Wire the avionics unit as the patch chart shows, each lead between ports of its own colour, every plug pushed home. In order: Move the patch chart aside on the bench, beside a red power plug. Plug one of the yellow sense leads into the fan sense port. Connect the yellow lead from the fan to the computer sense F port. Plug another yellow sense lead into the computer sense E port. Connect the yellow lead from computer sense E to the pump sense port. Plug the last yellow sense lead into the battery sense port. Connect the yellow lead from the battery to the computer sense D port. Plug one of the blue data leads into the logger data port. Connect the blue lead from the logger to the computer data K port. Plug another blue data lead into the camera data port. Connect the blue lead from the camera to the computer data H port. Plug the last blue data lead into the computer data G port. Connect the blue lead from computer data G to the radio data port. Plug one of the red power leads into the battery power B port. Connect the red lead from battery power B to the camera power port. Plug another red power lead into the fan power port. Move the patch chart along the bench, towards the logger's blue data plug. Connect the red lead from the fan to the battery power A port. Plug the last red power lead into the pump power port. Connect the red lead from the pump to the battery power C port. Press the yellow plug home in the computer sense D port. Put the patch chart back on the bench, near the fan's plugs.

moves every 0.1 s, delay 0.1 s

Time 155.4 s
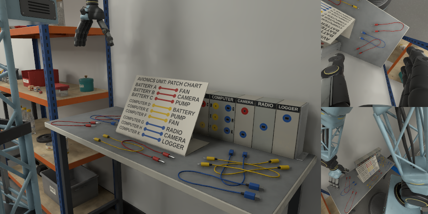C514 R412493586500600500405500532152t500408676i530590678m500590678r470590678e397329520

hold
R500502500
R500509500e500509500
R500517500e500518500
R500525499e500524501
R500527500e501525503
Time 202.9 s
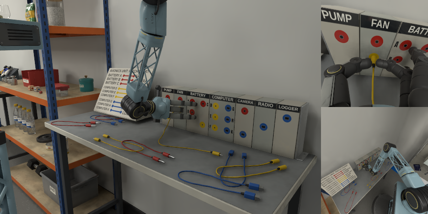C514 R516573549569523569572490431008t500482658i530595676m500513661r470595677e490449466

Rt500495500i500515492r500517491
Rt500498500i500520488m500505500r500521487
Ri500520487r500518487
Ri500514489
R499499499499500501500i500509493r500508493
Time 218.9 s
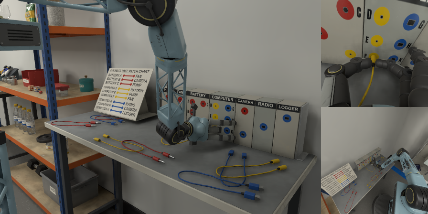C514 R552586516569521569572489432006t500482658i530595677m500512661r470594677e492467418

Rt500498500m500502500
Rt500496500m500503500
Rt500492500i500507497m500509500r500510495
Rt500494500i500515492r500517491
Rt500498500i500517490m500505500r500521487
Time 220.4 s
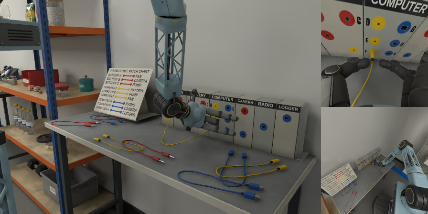C514 R546578509563550559572490431021t500477658i530622659m500521661r470625657e493441421

R497495497496500504500
hold
hold
R499500501
hold
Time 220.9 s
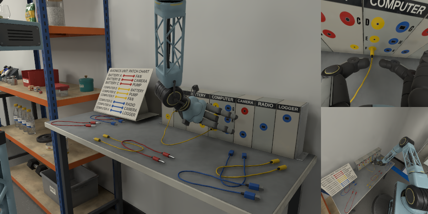C514 R545577508561557555572490432021t500477658i530622659m500521661r470625657e492431424

R499500501
hold
hold
hold
hold
R490493498499494500500t500499500m500501500
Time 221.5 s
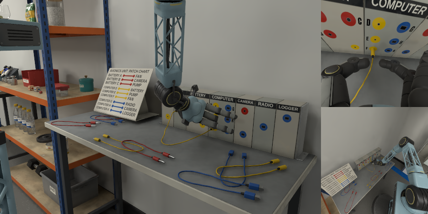C514 R544577508561557555572490432021t500477658i530622659m500521661r470625657e492431425

R479486495499487500500
R468487491499482500500i500504496
R461495490499480500500
R456501490499480500500
R455503490499480500500
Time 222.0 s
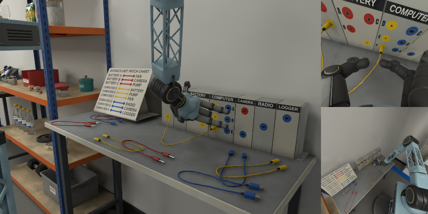C514 R535573506550558564583488446023t500476658i530622659m500522661r470625657e490426414

R455502490499479500500
R455503490499479500500
R455504490499479501500
R454504491500479501500
R455503493500479500500
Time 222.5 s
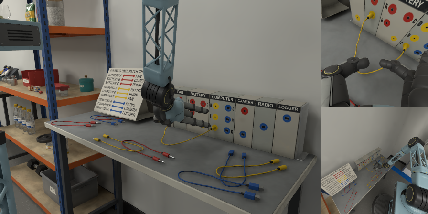C514 R509574501523560577597486481023t500476658i530622659m500522661r470625657e487427401

R455503494499480500500
R454504496499480500500e502494511
R454504497499479500500e504494519
R454504499499479500500e505494525
R454504501499479500500e506494531
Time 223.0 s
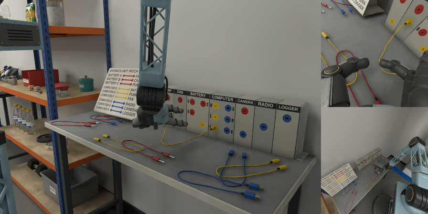C514 R486575499496560580598485516023t500476658i530622659m500522661r470625657e487426401

R453505503499480500500e506496535
R454504505499480500500e506496538
R455505508499479499500e506498541
R455505511499479499500e505499544
R455506512499479499500e504500546
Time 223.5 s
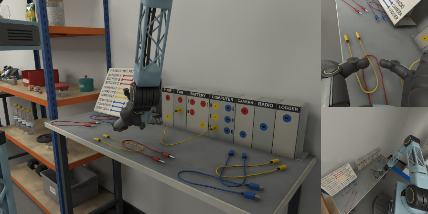C514 R462578501470561573586484549023t500476658i530622659m500522661r470625657e490424416

R456505513499480500500e502501549
R457506513499480499500e501503549
R460509513499481499500e500506549
R470514510500483499500e500510545
R482517506500487500500e500513537
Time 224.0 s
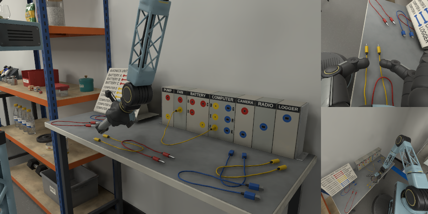C514 R439581507448563558563483575023t500476658i530622659m500522661r470625657e491426439

R492512503499492500500
hold
R499500500
hold
R498501501500501500500
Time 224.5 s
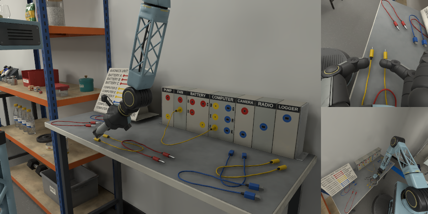C514 R434586508442564551553483583023t500476658i530622659m500522661r470625657e491429450

R488505507500503500500
R478511512500504500500
R479519511500504500500e506532485
R487524508e506533485
R495523503e504527490
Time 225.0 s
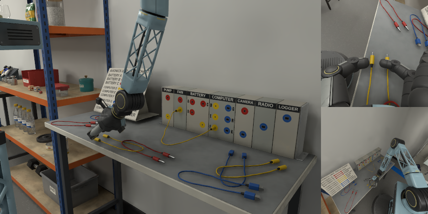C514 R428590512444563553557483581023t500476658i530622659m500522661r470625657e493437447

R498517501e502518496
R499509500e501509498
Re500504500
R501503500t500499501
Rt500498501
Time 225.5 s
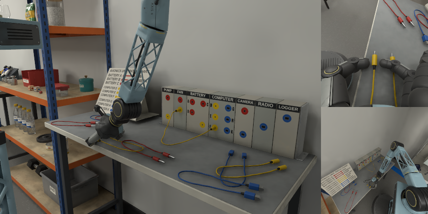C514 R426597513444563554558483580022t500477657i530622659m500522661r470625657e494445445

Rt500498502
R504502500t500497502
R506501499t500500502i500503497m500497500
R505501499t500504501m500494499
hold
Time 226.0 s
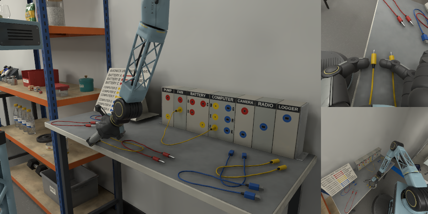C514 R427597513444563553558484580021t500476658i530622660m500521661r470625657e493444446

Rt500504500i500503497m500494499
Rt500503500m500495500
Rt500503500m500495500
Rt500503500m500495500
Rt500504500m500495500
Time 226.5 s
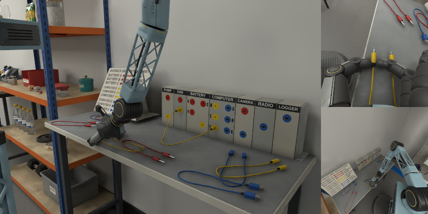C514 R428597513444563554558483580007t500482657i530621661m500512660r470625657e493444445

Rt500502499i500503497m500495497
Rt500510494i500500499m500482488r500496503
Rt500517488i500497502m500472478r500493506
Rt500519487i500495504m500469476r500493506
Rt500521487i500495504m500467475r500492506
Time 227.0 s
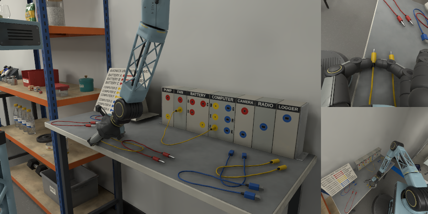C514 R428597513444563554558483580006t500482658i530615666m500512660r470620661e493444445

R500498500i500497502r500492506
R500495500t500521486i500497502r500492506
R501491500r500492505
R503488498t500518488i500496503m500471478r500492505
R505485497t500515490i500493504m500476482r500492505
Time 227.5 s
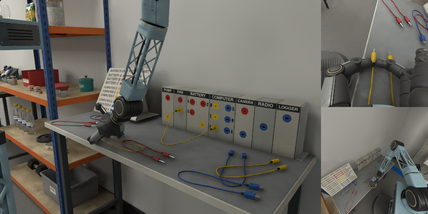C514 R428594513444563554558483580006t500482658i530609670m500511661r470608670e493443445

R505483496t500512493m500480487r500492505
R504488497t500510494i500497501m500483489r500493504
Ri500498501r500497501
Ri500497501
Ri500496502r500499500
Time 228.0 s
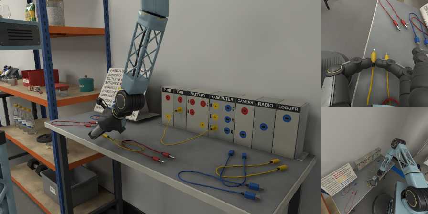C514 R430589512444564554558483580006t500482658i530602674m500511661r470598675e493435446

Rr500498501
Ri500497501r500497501
hold
hold
Ri500498501r500499500
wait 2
R502486499e498487495
R504471499500501500500e495472495
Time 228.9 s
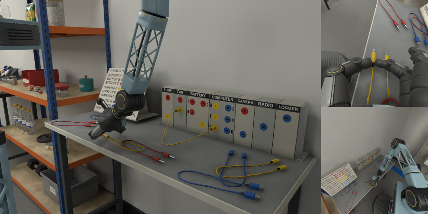C514 R430589512444563554558483580006t500482658i530595677m500511661r470594676e493435446

R506458499500502500500t500512493m500481488e492457494
R506454500500502500500t500511494m500483489e489453495
R507452500500503500500
R506452500500504500500t500513492m500480486
R506452500498506497500t500515491m500477484e480446489
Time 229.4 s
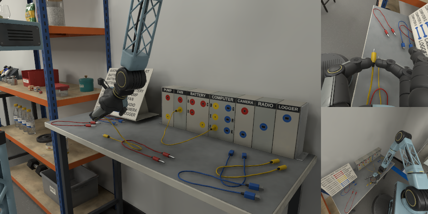C514 R433567511447564556561483577006t500482659i530595677m500511661r470594676e488415442

R506454501495508494500t500517489m500474481e476444484
R507455500492509491500t500519488m500471478e472442478
R507457500490510489500t500517489i500499500m500474481r500499500e467442481
R509458500489510489500t500518488m500471478e463443485
R509459500489511489500t500516489m500474481e459446490
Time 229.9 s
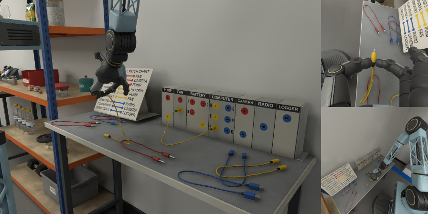C514 R438544511466577553570483569006t500483659i530594677m500511661r470594676e474385434

R511461501489512490500t500518487m500471478e457448495
R511463500489512491500t500520486i500501500m500469475r500501500e455452502
R510470501492510493500t500521485m500468474e460461507
R508478501494507495500e463467516
R508482500494506496500e461470527
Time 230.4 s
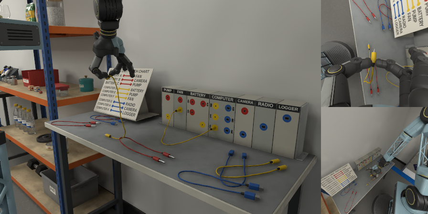C514 R443526511489590543580483558005t500482659i530595677m500511661r470595676e453359433

R508482500495507496500e455468535
R508478501497508497500e450469534
R511474501498509499500e448472526
R514471499499510500500e450476517
R517466498500513500500e449477511
